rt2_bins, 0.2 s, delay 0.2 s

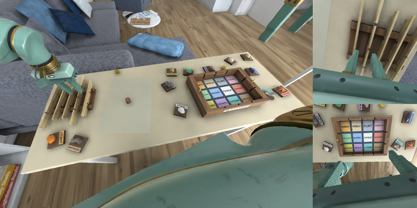R 335 -461 1085, 0 0 -100, 0 -100 0, 110. L 578 185 869, 0 1 -100, 26 96 0, 30. Base. Camera 184 -27 1228, 46 -20 -86, -40 -92 0

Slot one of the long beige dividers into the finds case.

0 128 128 128 128 128 128 0 139 130 117 127 127 130 185 128 128 128
